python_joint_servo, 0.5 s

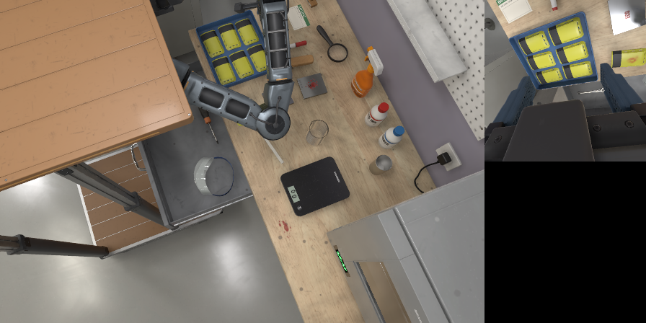R joints 45 66 -65 129 85 -112 85, 714 88 456, 5 20 -98, -13 -97 -20, 94. Torso joints 495. Camera 373 -593 1527, 9 25 -96, 93 -36 0
arm.servo_j([0.777, 1.152, -1.128, 2.248, 1.477, -1.961, 1.484])
arm.gripper.move(0.094)
torso.move(0.495)

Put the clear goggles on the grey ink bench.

arm.servo_j([1.007, 0.886, -1.060, 2.281, 1.274, -1.934, 1.320])
